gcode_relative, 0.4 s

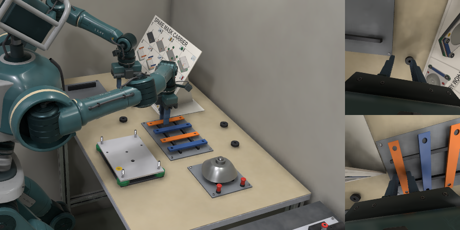R 551 50 27, 1 1 -100, 0 -100 -1, 23. L 473 248 62, 0 0 -100, 99 -10 0, 42. Base. Camera -194 -1403 1002, 41 76 -50, 90 -44 6

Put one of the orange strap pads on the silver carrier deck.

T1 G91 G1 X-2.8 Y-0.9 Z10.7 A0.0 B0.0 C0.0 S0.4
